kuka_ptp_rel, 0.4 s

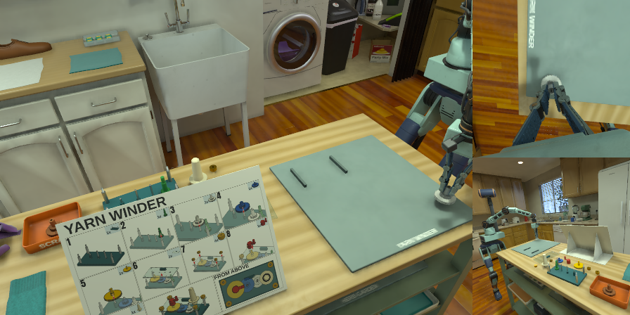R joints -30 60 18 56 -17 66 26, 548 407 79, 0 1 -100, 33 -94 0, 12. Torso joints 380. Base. Camera 1321 816 740, -29 -74 -61, -91 41 -6

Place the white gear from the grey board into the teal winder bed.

PTP_REL {A1 1.05, A2 -1.91, A3 -0.02, A4 3.04, A5 0.24, A6 -1.13, A7 0.13}
GRIP(8.1)
